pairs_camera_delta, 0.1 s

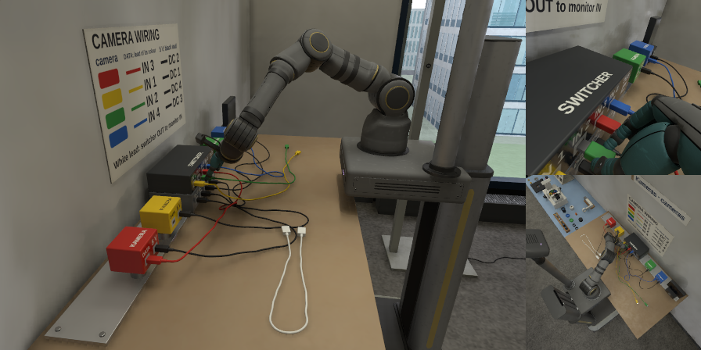R -148 2 985, -52 76 39, 9 -40 91, 4, tips 14 28 105, 13 52 105, 5 38 52. Base. Camera 495, 1 -91 -41

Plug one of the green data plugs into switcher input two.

position x=-3 y=+0 z=+0 grip=-4 thumb thumb_x=+1 thumb_y=+11 thumb_z=-3 index index_x=+2 index_y=-11 index_z=-4 middle middle_x=+0 middle_y=+0 middle_z=+0 | base forward=+0 left=+0 turn_left=+0.0
